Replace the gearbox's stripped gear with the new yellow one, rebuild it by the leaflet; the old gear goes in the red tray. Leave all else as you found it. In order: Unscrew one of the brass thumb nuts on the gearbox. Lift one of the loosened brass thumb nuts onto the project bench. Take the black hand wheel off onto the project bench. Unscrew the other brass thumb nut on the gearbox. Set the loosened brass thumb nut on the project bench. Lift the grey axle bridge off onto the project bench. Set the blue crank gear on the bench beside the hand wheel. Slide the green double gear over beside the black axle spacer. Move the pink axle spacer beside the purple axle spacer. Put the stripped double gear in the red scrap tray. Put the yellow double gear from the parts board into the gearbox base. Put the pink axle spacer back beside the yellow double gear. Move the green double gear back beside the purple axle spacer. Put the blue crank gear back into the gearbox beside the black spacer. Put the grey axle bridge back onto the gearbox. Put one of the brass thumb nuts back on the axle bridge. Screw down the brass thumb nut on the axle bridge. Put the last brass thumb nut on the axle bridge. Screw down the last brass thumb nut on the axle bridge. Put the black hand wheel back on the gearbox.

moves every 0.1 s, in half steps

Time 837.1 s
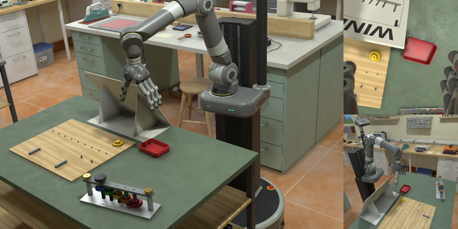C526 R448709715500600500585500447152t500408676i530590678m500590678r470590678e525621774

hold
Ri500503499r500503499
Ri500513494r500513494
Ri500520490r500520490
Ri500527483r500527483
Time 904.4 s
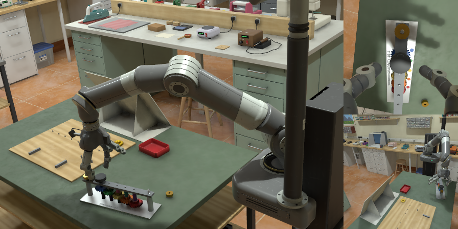C526 R415731613500600500546500589064t500455676i530624657m500542678r470625657e498629571

R499536502t500505500m500495500
R500530500t500505500m500495500
R500516500t500505500m500495500
Rt500505500m500495500
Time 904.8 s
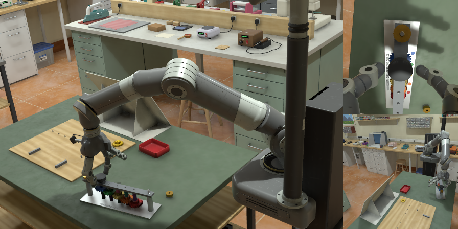C526 R414737613500600500546500589053t500460676i530624657m500537678r470625657e496632571

R500500500t500505500m500495500
Rt500505500m500495500
Rt500506500m500495500
Rt500506500m500495500
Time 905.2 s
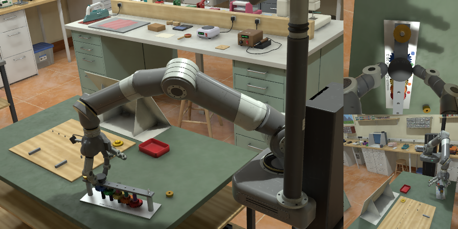C526 R414737613500600500546500589042t500466676i530624657m500531678r470625657e496631571

Rt500506500m500495500
Rt500503499i500500501m500495499
Rt500508497i500495505m500487496r500497503
Rt500513496i500493506m500479493r500493506
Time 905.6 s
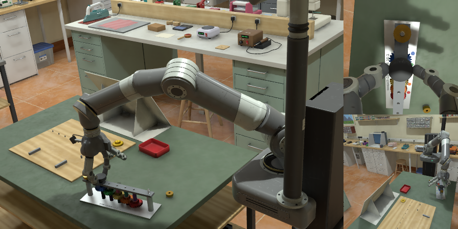C526 R414737613500600500546500589039t500468676i530623659m500530678r470623658e497631571

Rt500514496i500491508m500478493r500491507
Rt500515496i500492506m500477493r500492506
R500498500i500492506r500492506
R500486500i500492506r500492505
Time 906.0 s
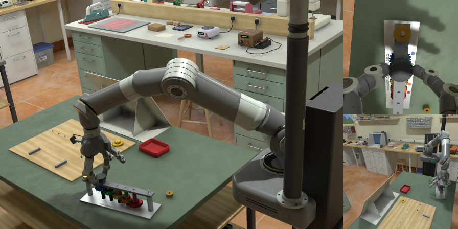C526 R414737613500600500546500589038t500468676i530612667m500529678r470613667e496631571

R501472503500502500500i500492505r500492505
R498464516500518500500i500495503r500492505
R496472535500536500500r500492505
R493486557500556500500i500496502r500492505
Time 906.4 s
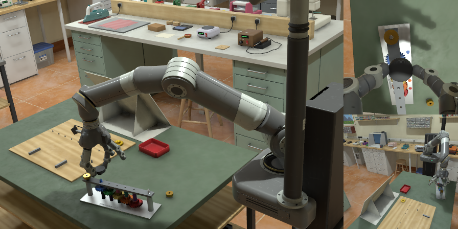C526 R414730618500600500562500578037t500468676i530606671m500529678r470602673e497631572

R491494569500572500500
R491500573500580500500i500495503r500497501
R492508576500582500500i500495502
R491524567499572502500
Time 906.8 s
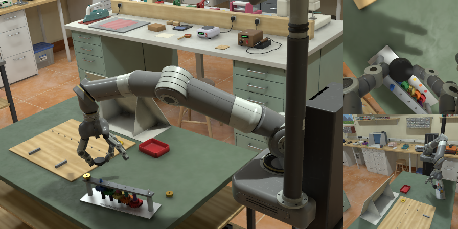C526 R412731634500600500596500528037t500468676i530599674m500529678r470598675e491639578

R493540555499556502500i500497501r500497501
R496546537500538500500i500496502
R496544522502524501500
R499544515501514503500
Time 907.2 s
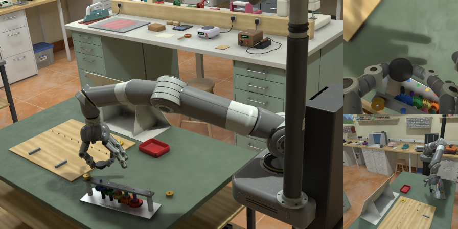C526 R411741641500600500600500501037t500468676i530595676m500529678r470595676e487648583

R499546508501510503500
R500550506500506500500
R499548504500504500500
R501540503
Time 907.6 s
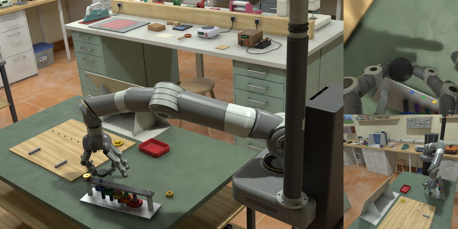C526 R410752643500600500600500496037t500468676i530595677m500529678r470595676e485654584

R500532500
R500518500
R500506500
hold
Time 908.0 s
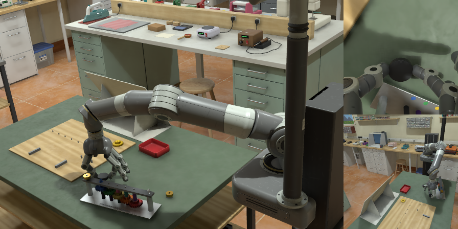C526 R410755643500600500600500497037t500468676i530595677m500529678r470595676e484656584

hold
R500506500
R499512502
R499514502
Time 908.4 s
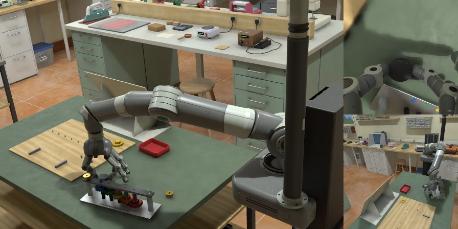C526 R410757643500600500600500497037t500468676i530595677m500529678r470595676e484657584

R500510500501500498500
R500506500
R500502500500500500500
Re498504495
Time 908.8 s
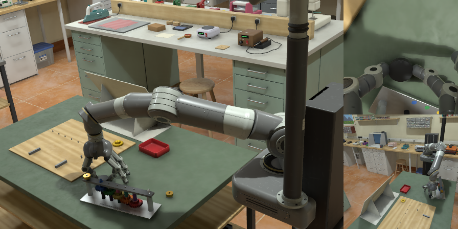C526 R410758643501600500600499497037t500468676i530595677m500529678r470595676e483658584

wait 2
Rt500511497m500483495
Rt500504499m500494498
Rt500499500m500501500
Rt500498500m500502500
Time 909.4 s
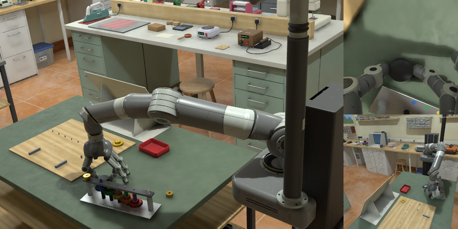C526 R410758643501600500600499497041t500467676i530595677m500531678r470595676e483658584

Rt500496500m500502500
Rt500496500m500503500
Rt500492500i500515492m500508500r500514492
R500496500i500520488m500507500r500517491
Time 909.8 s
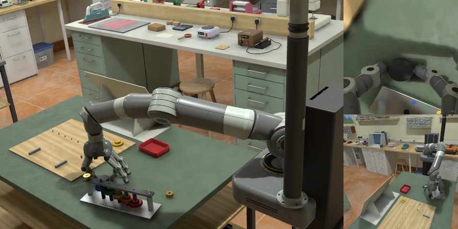C526 R410758643501600500600499497052t500462676i530602673m500537678r470602673e483658584

R500482500i500521487r500517490
R500462500i500516489r500515490
R499440497500502500500i500510492r500513490
R498424493500506500500i500505495
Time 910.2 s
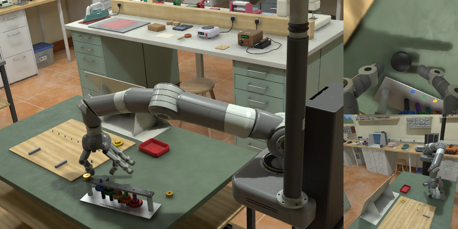C526 R410748642500600500600500495058t500459676i530620661m500540678r470621660e484654583

R494418487500512500500i500504496r500505496
R489422477500522500500
R482436455500540500500i500505496r500501499
R473450433500558500500i500505496
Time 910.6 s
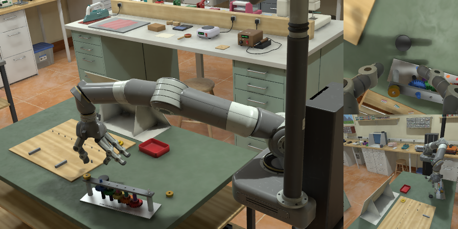C526 R407732635500600500596500471058t500458676i530622659m500540678r470623658e487648579

R470474424500564500500
R470494428498562499500r500502498
R477502445498548499500
R485504465500532500500r500503497
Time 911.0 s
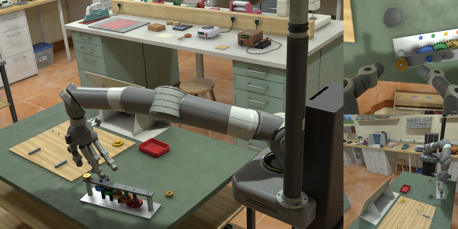C526 R401730621500600500576500435058t500458676i530623658m500540678r470622659e485651570

R495502483
R499500496500504500500
hold
hold
